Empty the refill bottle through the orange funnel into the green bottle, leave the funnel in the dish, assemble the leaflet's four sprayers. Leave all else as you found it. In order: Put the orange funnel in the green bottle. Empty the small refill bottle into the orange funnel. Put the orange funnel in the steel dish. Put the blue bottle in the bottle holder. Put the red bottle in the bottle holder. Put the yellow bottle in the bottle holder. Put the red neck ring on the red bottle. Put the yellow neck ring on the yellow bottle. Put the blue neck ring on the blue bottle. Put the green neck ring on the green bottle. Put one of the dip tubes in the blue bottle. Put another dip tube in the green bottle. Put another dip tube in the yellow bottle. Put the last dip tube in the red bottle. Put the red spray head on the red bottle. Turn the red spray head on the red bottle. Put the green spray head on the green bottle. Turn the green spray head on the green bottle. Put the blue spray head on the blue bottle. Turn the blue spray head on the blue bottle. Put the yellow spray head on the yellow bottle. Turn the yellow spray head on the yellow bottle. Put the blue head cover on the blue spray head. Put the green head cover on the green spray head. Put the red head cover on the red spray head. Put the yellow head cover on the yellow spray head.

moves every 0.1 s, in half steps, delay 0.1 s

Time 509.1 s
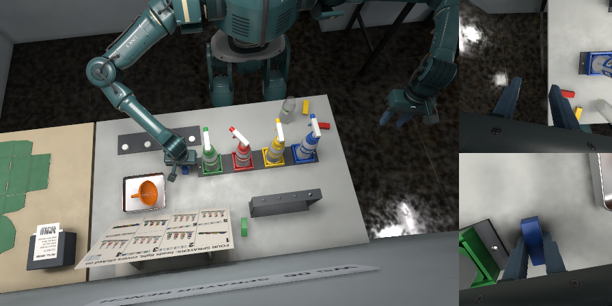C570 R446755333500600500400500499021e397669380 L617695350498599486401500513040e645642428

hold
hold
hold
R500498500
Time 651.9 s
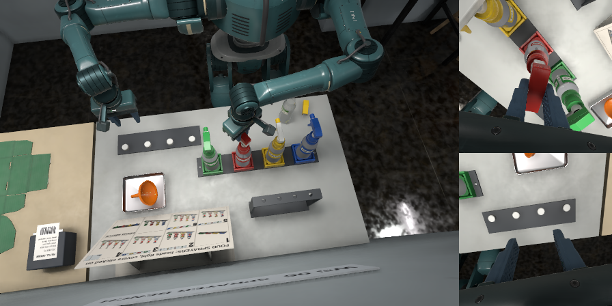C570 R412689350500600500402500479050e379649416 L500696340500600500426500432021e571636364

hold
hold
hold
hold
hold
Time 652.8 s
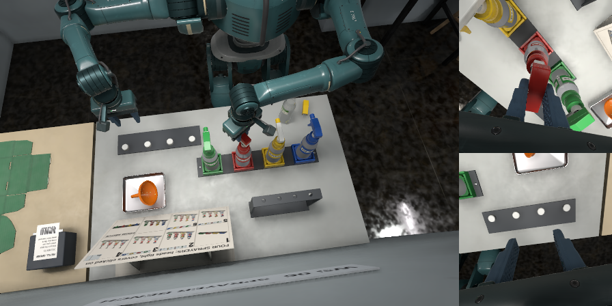C570 R412689350500600500402500479050e379649416 L500696340500600500426500432021e571636364

hold
hold
hold
hold
hold
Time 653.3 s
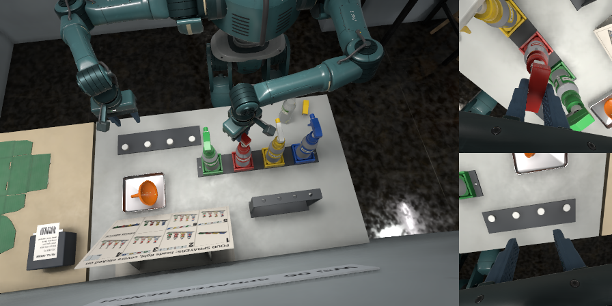C570 R412689350500600500402500479050e379649416 L500696340500600500426500432021e571636364

hold
hold
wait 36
L502502500
L502504500
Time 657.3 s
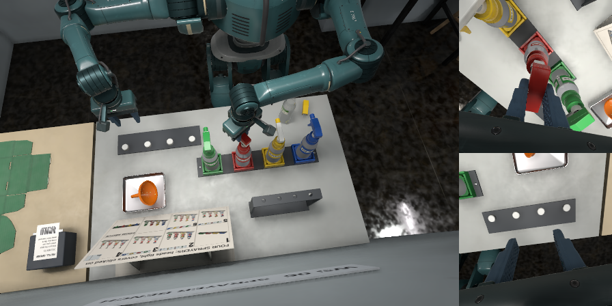C570 R412689350500600500402500479050e379649416 L500696340500600500426500432021e571636364

L502506502
L500506502
L500506502
L500508500
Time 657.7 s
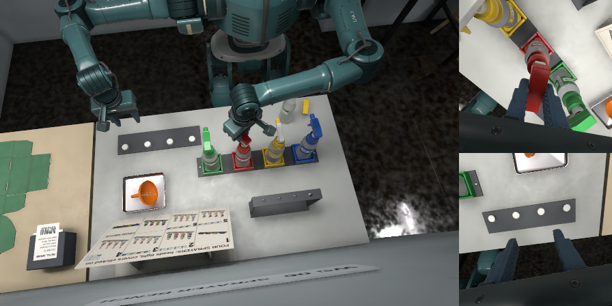C570 R412689350500600500402500479050e379649416 L500697341500600500426500432021e571636364

L500508500
L500506500
L500506500
L500506500
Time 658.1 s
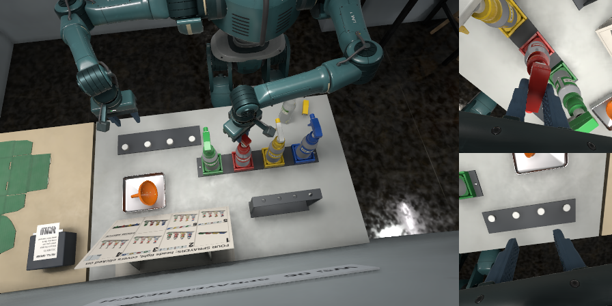C570 R412689350500600500402500479050e379649416 L500699341500600500426500432021e571637364

L500506500
L500506500
L500506500
L500506500
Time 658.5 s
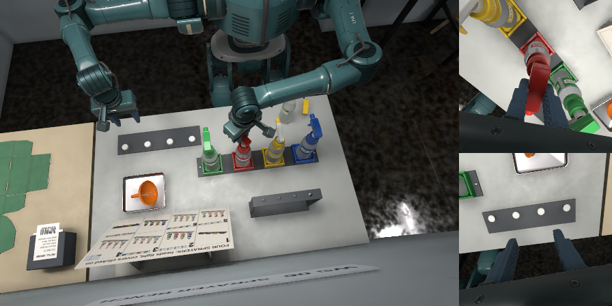C570 R412689350500600500402500479050e379649416 L500700341500600500426500432021e571638364

L500506500
L500506500
L500508500
L500508500
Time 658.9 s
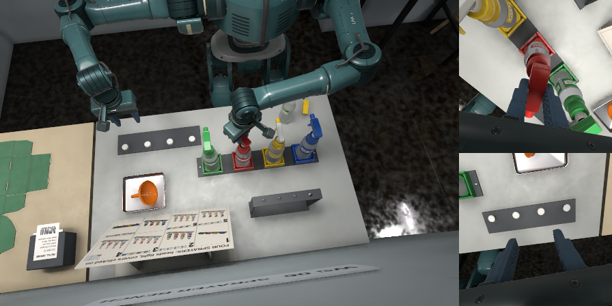C570 R412689350500600500402500479050e379649416 L500701341500600500426500432021e571639364

L500506500
L500506500
L502508500
L500500500
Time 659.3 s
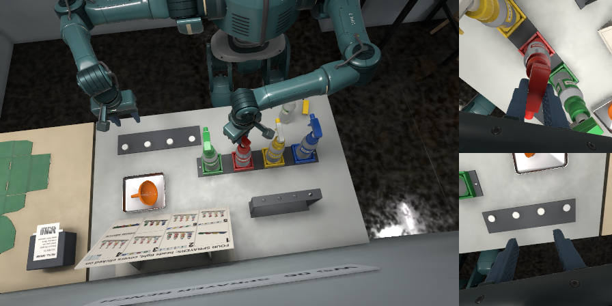C570 R411689350500600500402500479050e379649416 L500702341500600500426500432021e571639364

hold
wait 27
L502496500
L502494500
hold
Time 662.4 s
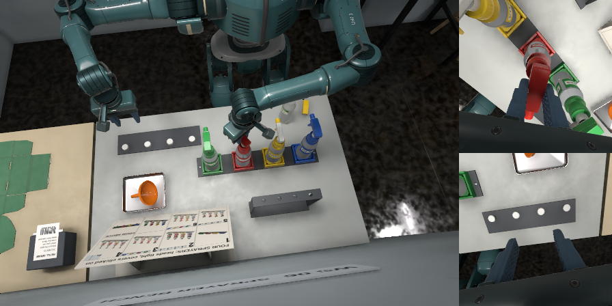C570 R411689350500600500402500479050e379649416 L500702341500600500426500432021e571639364

L500498500
L500498500
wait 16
L500502500
L500504500
L500504500
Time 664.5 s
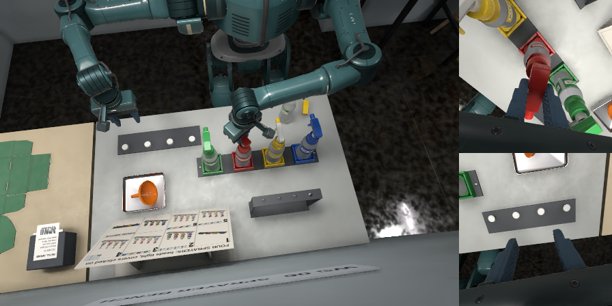C570 R412689350500600500402500479050e379649416 L500701341500600500426500432021e571639364

L500504500
hold
hold
hold
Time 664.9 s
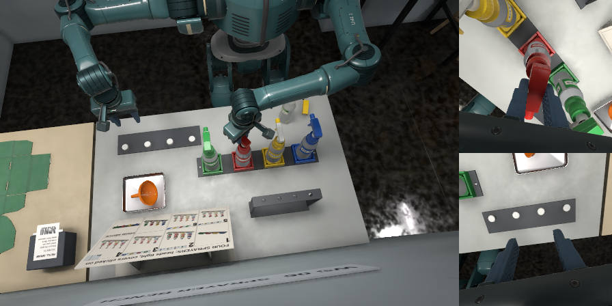C570 R411689350500600500402500479050e379649416 L500702341500600500426500432021e571639364

hold
L502500500500500500516
hold
hold
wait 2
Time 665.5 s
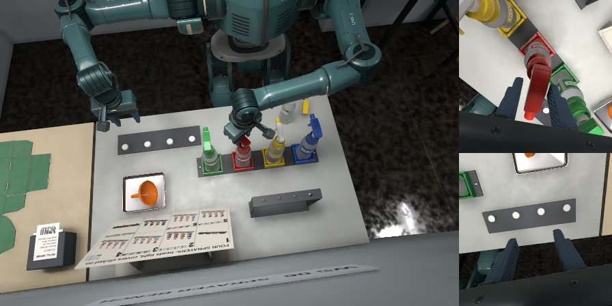C570 R412689350500600500402500479050e379649416 L500702341500600500426500432037e571639364

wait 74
L500496500
L500488500
L500478500
L500468500
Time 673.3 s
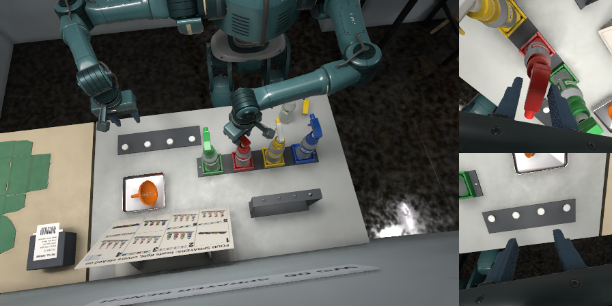C570 R412689350500600500402500479050e379649416 L500701341500600500426500432037e571638364

L502460500500502500500
L511458506500504500500
L523458511500508500500
L540464519500512500500
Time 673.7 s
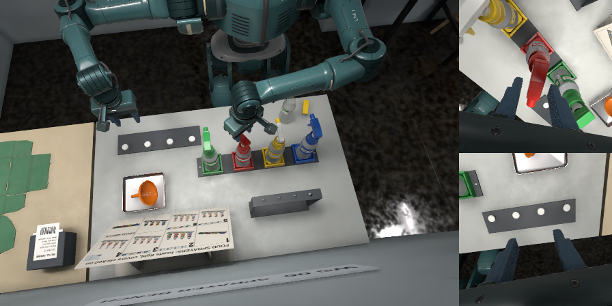C570 R411689350500600500402500479050e379649416 L501694341500600500425500433037e573635364

L555474527500516500500
L572486534500520500500
L586494539500524498500
L591500544502526498500
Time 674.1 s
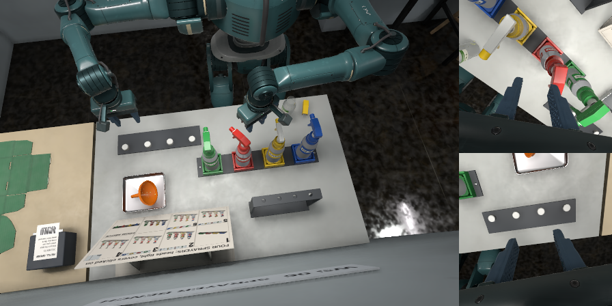C570 R411689350500600500402500479050e379649416 L512688347500600499418499442037e585631366

L591502548502528498500
L591502548502528500500
L591502546502528500500
L593502542502526498500
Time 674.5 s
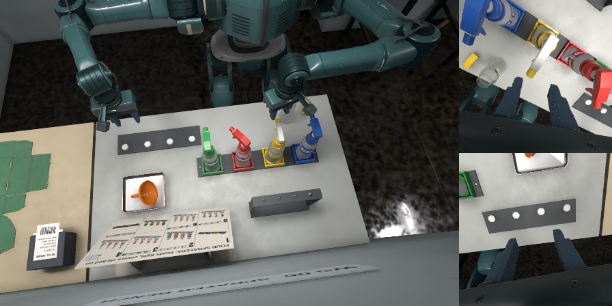C570 R411689350500600500402500479050e379649416 L531688356500600499409500460037e605632373

L596504539500526498500
L594506538500526498500
L590510540502526500500
L586516537502526500500
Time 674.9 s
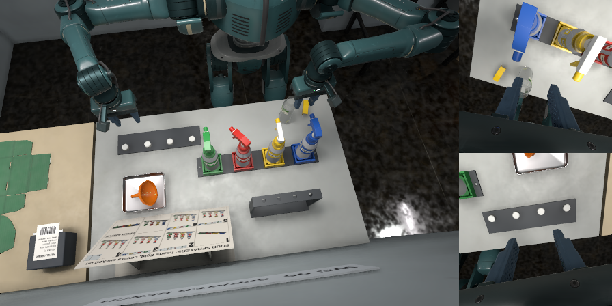C570 R412689350500600500402500479050e379649416 L551688365500600499402500478037e623635387

L584522535500526498500e564516585
L582528533500524498500
L579530530500522498500
L575538528502522500500
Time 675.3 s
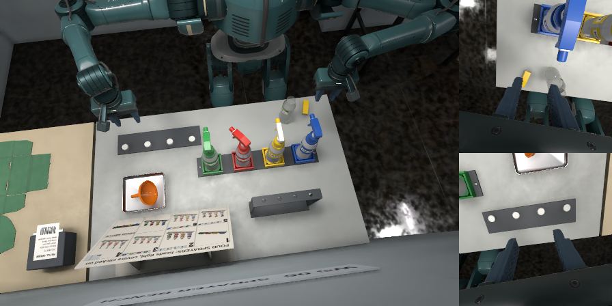C570 R411689350500600500402500479050e379649416 L569693372500600499400500497037e637639405

L567546527502520500500
L551552525500516498500
L533558522500512498500
L515566522500508500500
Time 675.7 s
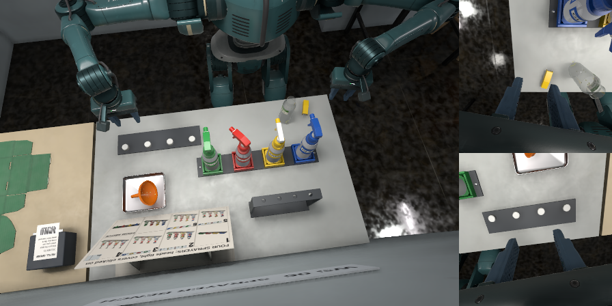C570 R412689350500600500402500479050e379649416 L583702378500600500401500511037e644645422

L502570518500504500500e503514510
L491572519
L486574518
L481572522
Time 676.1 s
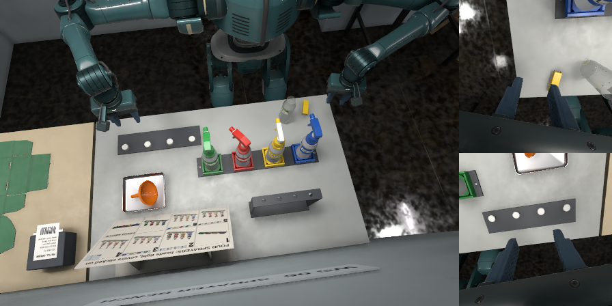C570 R412689350500600500402500479050e379648416 L585717382501600500401500515037e645648425

L481566524498500500504
L479556525
L476548527500500500497
L476542527
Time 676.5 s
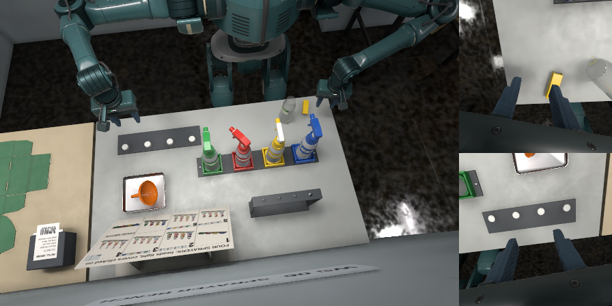C570 R412689350500600500402500479050e379648416 L581731387501600500401501515041e644654421

L474540529e491520477
L474538529
L477534525
L479528521
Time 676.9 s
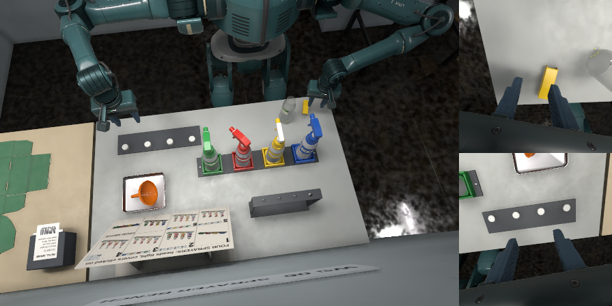C570 R411689350500600500402500479050e379649416 L575740393501600500401501515038e642659416

L484522518
L488516513
L493510509
L498506504
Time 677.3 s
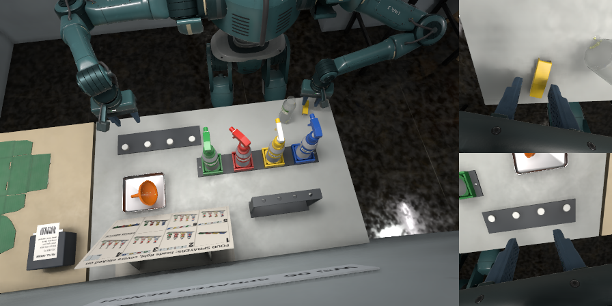C570 R412689350500600500402500479050e379649416 L572745397501600500401501515038e640663413

hold
hold
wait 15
L498502500
L498506502
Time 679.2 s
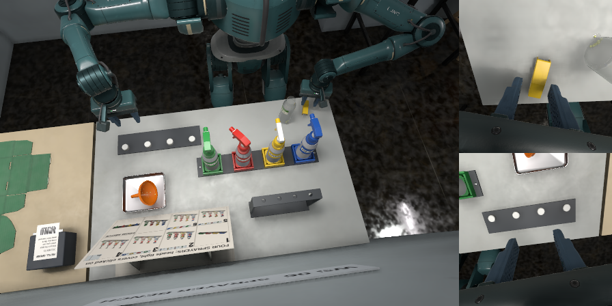C570 R412689350500600500402500479050e379649416 L571745398501600500401501515038e639664413

L498510502
L496510501500502502500
L496510501
L498510502
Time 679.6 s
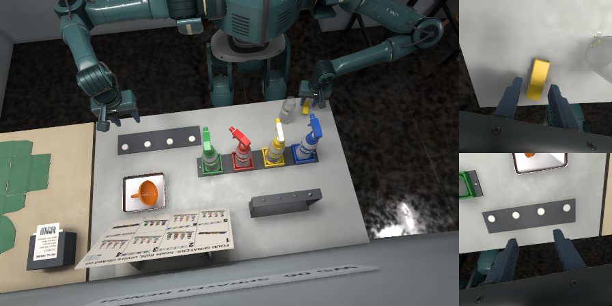C570 R412689350500600500402500479050e379649416 L570747398500600500401500516038e639665413

L498510502500500500503
L498510502
L498510500500500500495
L500510500
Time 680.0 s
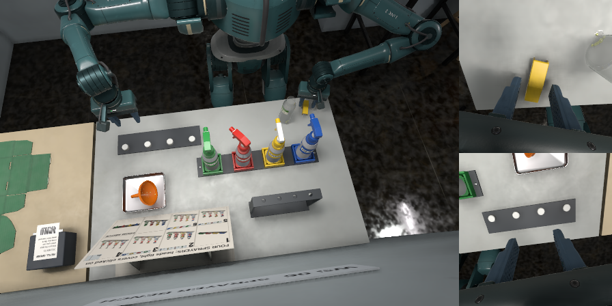C570 R412689350500600500402500479050e379649416 L570750398500600500401500516040e638666412

L500510500
L500510500
L500510500
L500512502
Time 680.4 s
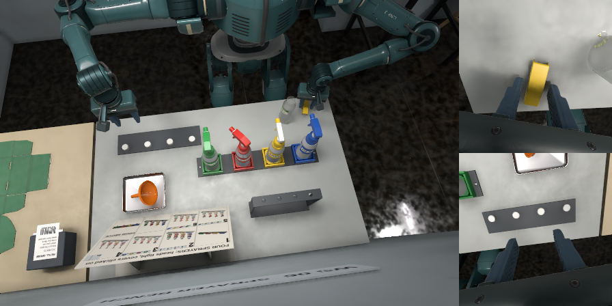C570 R412689350500600500402500479050e379649416 L570752398500600500401500516036e638667412

L500512502500500500503
L500510500
L500508500500500500495
L500506500
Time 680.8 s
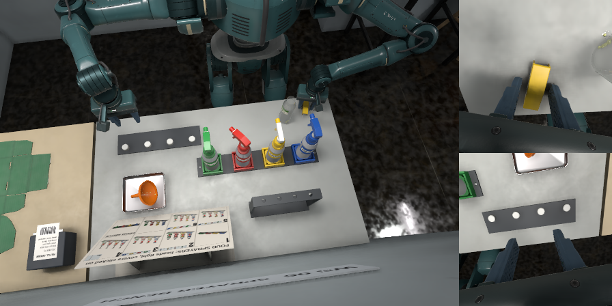C570 R412689350500600500402500479050e379649416 L570754398500600500401500516039e637669412

L500506500
hold
hold
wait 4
L500500500500500500466
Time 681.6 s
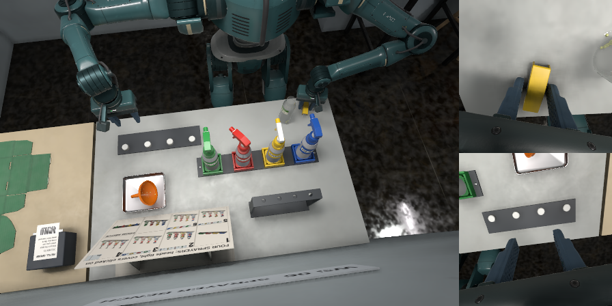C570 R412689350500600500402500479050e379649416 L570755398500600500401500516034e637669412

hold
hold
hold
hold
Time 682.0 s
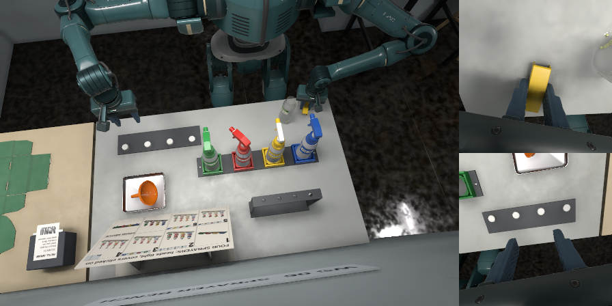C570 R412689350500600500402500479050e379649416 L570755398500600500401500516021e637669412

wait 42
L500498500
L502494500
L502488498
L502482496e504486499
L507472495
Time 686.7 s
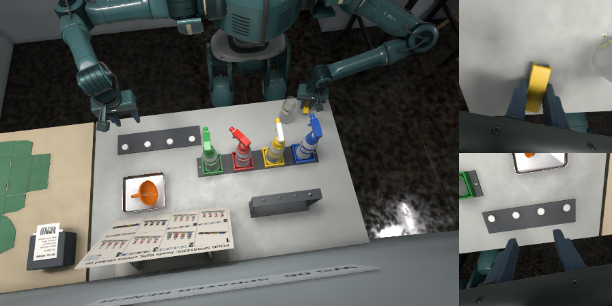C570 R412689350500600500402500479050e379649416 L570753398500600500401500516021e638669412

L511464491
L516458486
L521454480
L526450473
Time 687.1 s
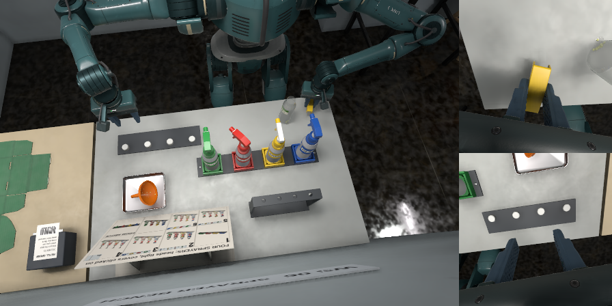C570 R412689350500600500402500479050e379649416 L573745396500600500401500516021e640664414

L526446469
L528444467500502500500
L529442465500506500500
L527438465500514498500
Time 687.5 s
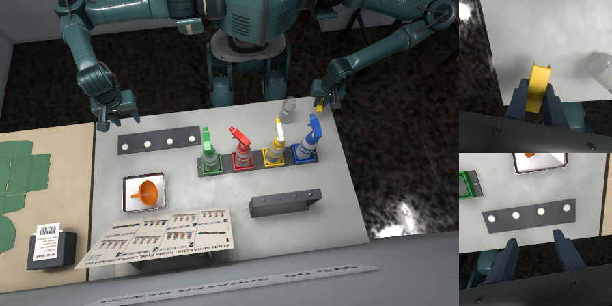C570 R412689350500600500402500479050e379649416 L579734390500600500401500517021e643656420

L524434467500524498500e506468513
L522426471500534500500
L517420474500544500500
L511418475500552500500
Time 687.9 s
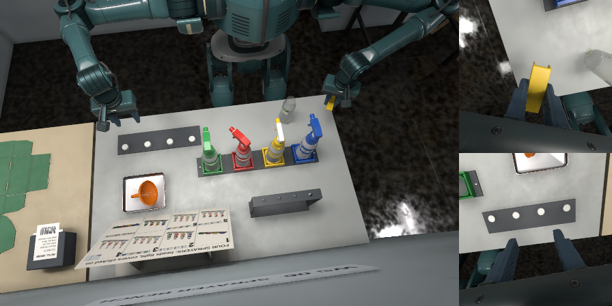C570 R412689350500600500402500479050e379648416 L584718383500600500407500536021e645650424

L503422476500554500500
L495434477500556498500
L484446480500556498500e492478469
L475456479500556500500
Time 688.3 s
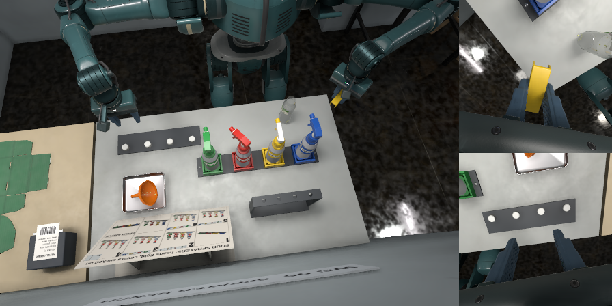C570 R412689350500600500402500479050e379648416 L584703378501600500429501570021e645645423

L466464480500556500500
L460472481500558500500
L456474478500558500500e477480445
L456476480500556500500
